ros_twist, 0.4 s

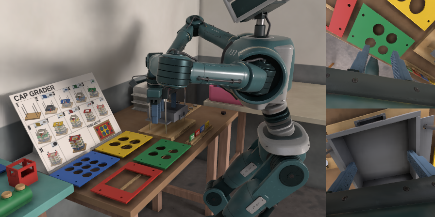R 389 -143 100, -1 0 -100, 34 94 0, 105. L 386 146 161, 0 0 -100, 0 -100 0, 45. Base. Camera 170 1263 584, 16 -93 -32, -99 -17 0

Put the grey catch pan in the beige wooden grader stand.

right_twist: {linear: {x: 0.001, y: -0.003, z: -0.098}, angular: {x: 0.00, y: 0.00, z: 0.00}}
right_gripper: {position: 0.108}
left_twist: {linear: {x: 0.000, y: 0.000, z: 0.000}, angular: {x: 0.00, y: 0.00, z: 0.00}}
left_gripper: {position: 0.045}
cmd_vel: {linear: {x: 0.000, y: 0.000}, angular: {z: 0.000}}
